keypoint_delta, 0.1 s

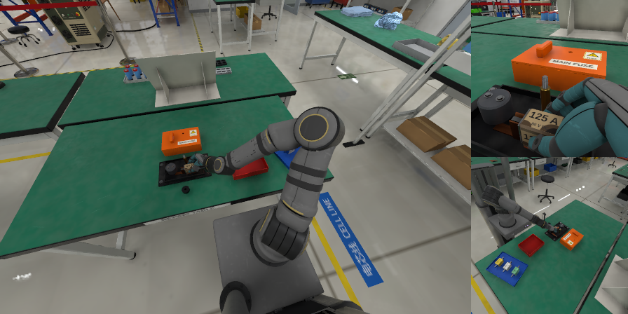R -199 589 365, -69 71 -17, -23 0 97, 21, tips 13 23 104, 16 57 105, 3 57 105. Base. Head -14 54. Camera 623, 0 81 58, 100 0 0

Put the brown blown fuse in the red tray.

R501494501496501514503501485t506541477i500472487m501483493 B500500500 E500500
